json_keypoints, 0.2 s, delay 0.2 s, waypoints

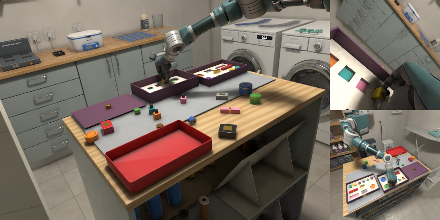R 760 -257 44, 1 -16 -99, 91 -41 8, 10, tips 16 29 124, 16 63 125, 6 45 62, -10 43 56, -22 42 51. Base. Camera 159 695 449, 49 -75 -45, -86 -50 -10
{"arm": {"points": [758.2, -237.9, 162.7, 745.9, -250.9, 43.1, 773.5, -263.5, 45.5], "thumb": [15.7, 28.7, 123.8], "index": [15.9, 62.9, 124.8], "middle": [6.4, 45.3, 62.5], "ring": [-10.3, 43.0, 56.1], "little": [-22.1, 42.1, 51.0]}, "base": [0.0, 0.0, 0.000]}

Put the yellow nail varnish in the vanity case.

{"arm": {"points": [758.2, -238.0, 162.5, 750.7, -252.9, 43.2, 768.9, -261.2, 44.8], "thumb": [16.8, 38.9, 121.1], "index": [16.5, 54.0, 122.3], "middle": [6.4, 44.6, 63.3], "ring": [-10.6, 42.4, 55.6], "little": [-21.6, 41.7, 50.9]}, "base": [0.0, 0.1, 0.000]}
